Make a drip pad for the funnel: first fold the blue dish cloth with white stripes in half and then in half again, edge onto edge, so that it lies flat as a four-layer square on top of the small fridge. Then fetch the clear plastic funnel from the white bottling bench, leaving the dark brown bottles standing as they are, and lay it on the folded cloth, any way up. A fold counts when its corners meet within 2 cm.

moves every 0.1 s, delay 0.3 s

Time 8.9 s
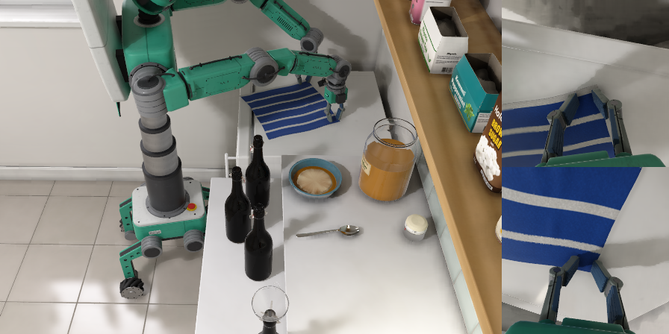C544 R579810637504599491593500536028e504730605 L554809699494598518593499536025e486715715

L499500499
R497501498 L498502500
L498503500
L498504501
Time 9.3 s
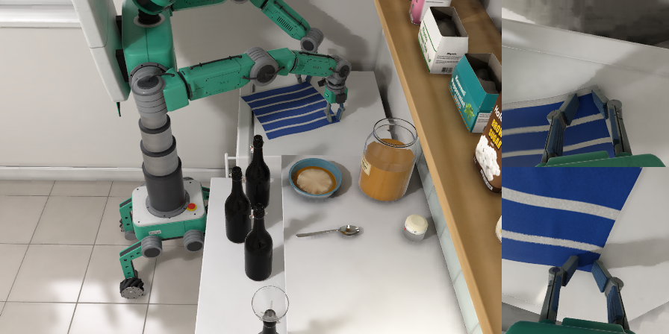C544 R579810637504600491593500536025e504730605 L554810699494598518593499536025e486715715

R497502498
R496502498499500500490 L498503500500500500490
R495503497 L497503499
R493503496500500500490 L495503499501500501490
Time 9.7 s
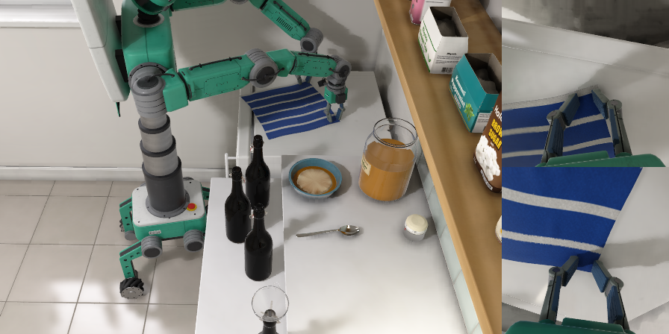C544 R579810637504600491593500536025e504731605 L554810699494598518593499536024e486716715

R490503495 L493503498
R490502495 L492503498500500501492
R492502497499500501492 L493503498500500500492
R494502498499500501493 L494503499
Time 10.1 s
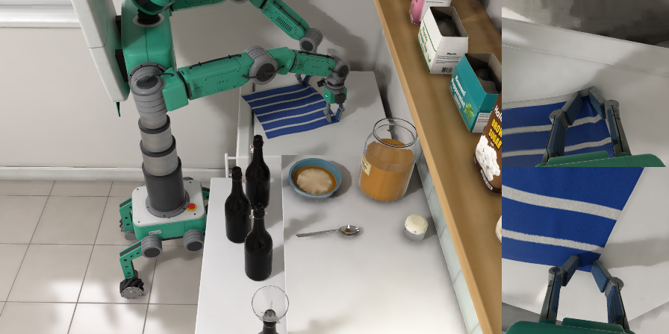C544 R577810637505599491593499536016e504726605 L553810699494598518593499536015e486715715

R495502498500499500493 L496503499500500501495
R496501498500499500495 L497503500500500501500
L497503500
hold
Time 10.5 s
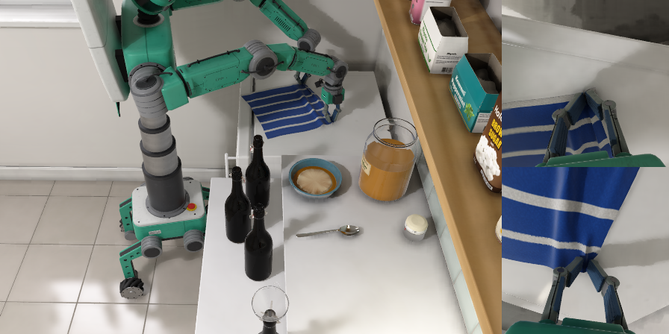C544 R576810636504599491593499536006e503722605 L552810698494598518593499536002e486713715

hold
R498501498
hold
hold
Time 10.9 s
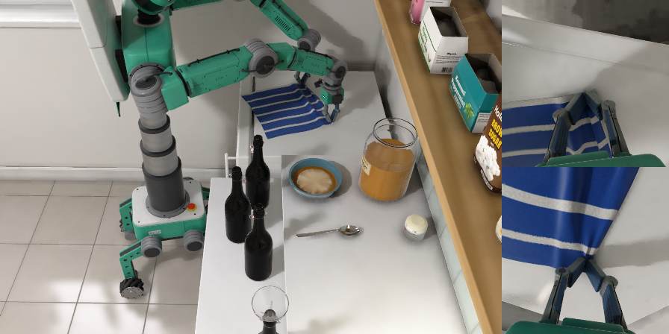C544 R576810636504599491593500537003e503722605 L552810698494598518593499536002e486713715

R496495497499502500500 L500496501500502500500
R493487495499505500500 L502489501500504500500
R490477493499508500500 L506478500501507500500
R488469490498509499500 L508470496501509500500
R486467486498510499500e496467494 L509468492500510500500
R486470482498510500500e497470490 L509470488500510500500
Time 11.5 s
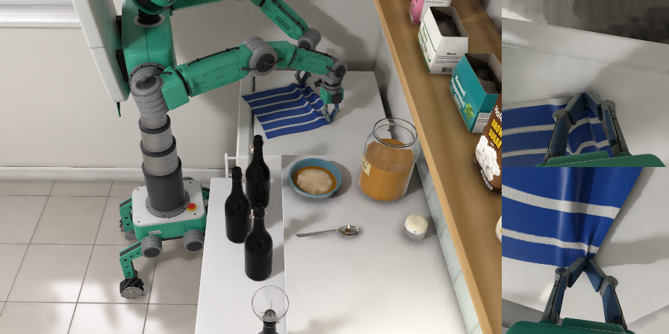C544 R574807635504599489595500532003e502715606 L553808699494598518595500533002e485711715

R486473478498510501500e499473485 L509473484500510501500
R486476476498510500500e499475486 L509476480500510501500
R487478475498510500500 L508479478500510500500
R487482476498509500500 L507482477501509500500
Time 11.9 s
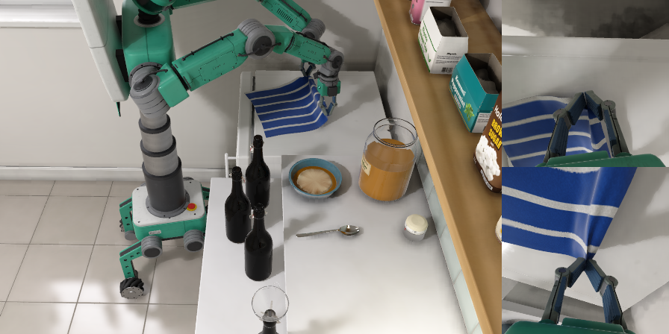C544 R569795630503599486598500519003e499699602 L557796695497598519598500519002e485708712

R490486481498508500500 L505487482500507500500
R493491487499505500500 L503492488500505500500
R496495494 L501496495
R498498498499501501500
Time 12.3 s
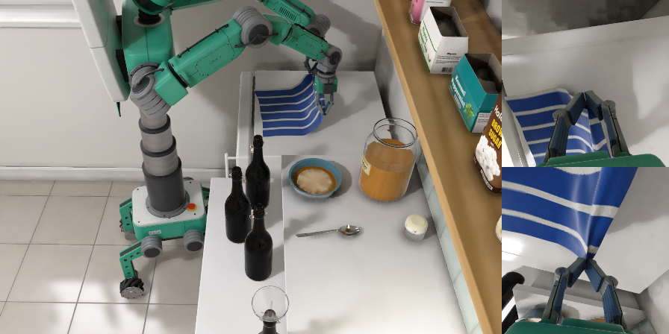C544 R564787620501599484600500505003e496688598 L561788686498598520600501505002e485708705

hold
hold
hold
hold
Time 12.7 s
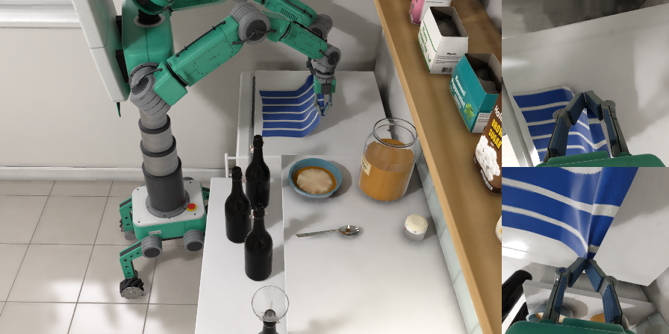C544 R563786617500598483600500502003e496687598 L562787684499598520600501502002e486709703

R497498500
R497497500 L497499502
hold
hold
hold
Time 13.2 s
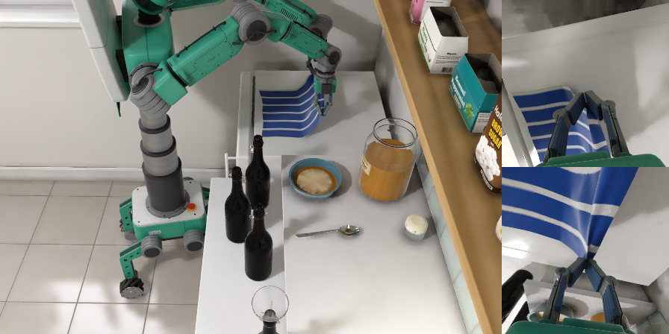C544 R563786617500598482600501502003e496687598 L562787684499598519600501502002e486709704

hold
hold
hold
hold
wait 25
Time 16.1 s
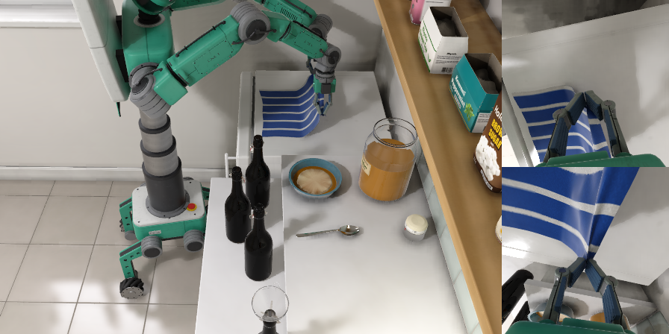C544 R563786618500598482600501502003e496687598 L562787684499598519600501502002e486709704

hold
hold
hold
hold
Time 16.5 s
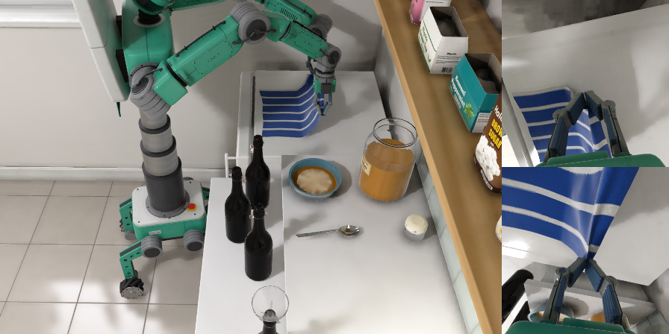C544 R563786618500598482600501502003e496687598 L562787684499598519600501502002e486709704

hold
hold
hold
hold
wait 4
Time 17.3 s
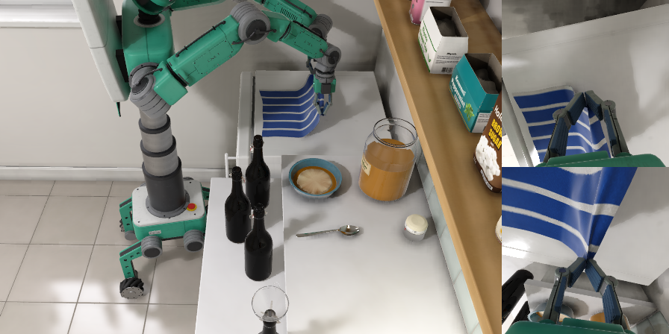C544 R563786618500598482600501502003e496687598 L562787684499598519600501502003e486709704

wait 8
Re506505492
R498499500e511506482
Re514508475
Re515510473
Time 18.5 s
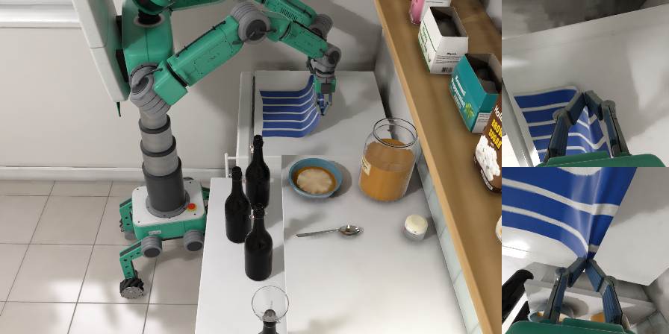C544 R563786618500598482600500502003e496687597 L562787684499598519600501502002e486709704

Re515512473
Re514514474
Re514517475
R497499500e512517477 L496499501
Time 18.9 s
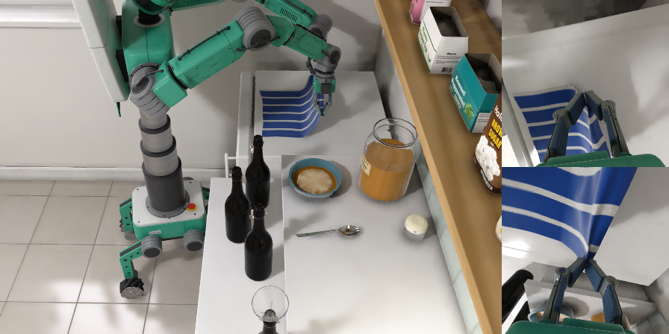C544 R563786618500598482600501502003e501688586 L562787684499598519600501502002e486708704

R489502500500500498500e506507485 L489502501500500498500
R478507500500499497500 L478506501500500497500
R465511501500499495500 L465510501500500495500
R457515501499500494500 L456514501500500494500e489471520
